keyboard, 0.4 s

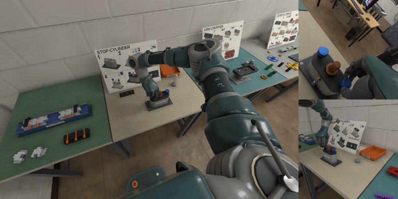R 18 553 421, 0 100 0, 67 0 -74, 18, tips 14 30 124, 24 63 125, 6 64 125, -10 43 56, -22 42 51. Base. Head -20 55. Camera 672, 0 82 57, 100 0 0

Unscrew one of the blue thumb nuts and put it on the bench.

> d1 q5 x15 index 0 -1 0
